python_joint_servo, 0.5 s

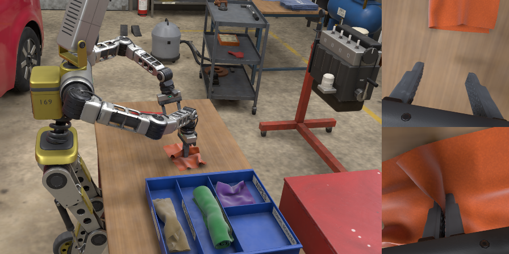R joints 71 7 -90 57 75 -78 -138, 519 -34 14, 0 -1 -100, -16 99 -1, 3. L joints 89 45 -103 100 84 -60 -33, 492 154 116, 20 -21 -96, -98 -3 -20, 60. Torso joints 434. Base. Camera 66 -1705 1130, 24 84 -49, 97 -23 7
right.servo_j([1.233, 0.127, -1.570, 1.002, 1.303, -1.364, -2.402])
right.gripper.move(0.003)
left.servo_j([1.557, 0.780, -1.791, 1.744, 1.462, -1.056, -0.568])
left.gripper.move(0.060)
torso.move(0.434)
base.move(0.000, 0.000, 0.000)

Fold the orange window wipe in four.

right.servo_j([1.255, 0.149, -1.552, 1.046, 1.315, -1.394, -2.382])
right.gripper.move(0.002)
left.servo_j([1.558, 0.781, -1.791, 1.746, 1.462, -1.057, -0.568])
